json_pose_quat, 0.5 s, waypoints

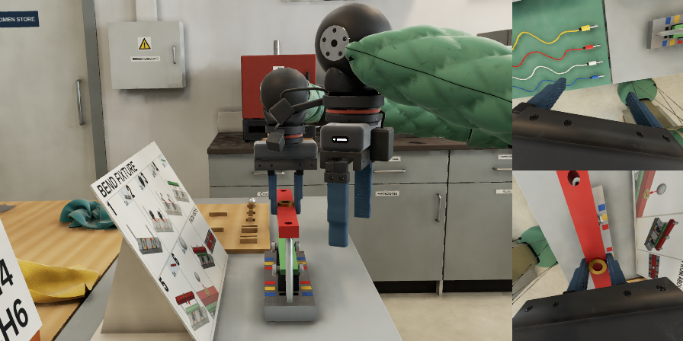R 734 127 163, 0 0 -100, 100 -3 0, 32. L 678 452 233, 0 0 -100, -42 -91 0, 110. Camera 802 1063 420, -2 -98 -20, -100 2 -2
{"right": {"position": [0.734, 0.127, 0.163], "rotation": [0.000, 0.719, 0.695, 0.001], "gripper": 0.032}, "left": {"position": [0.678, 0.452, 0.233], "rotation": [0.000, 0.977, -0.215, -0.001], "gripper": 0.110}}

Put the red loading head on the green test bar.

{"right": {"position": [0.734, 0.127, 0.153], "rotation": [0.000, 0.719, 0.695, 0.002], "gripper": 0.000}}
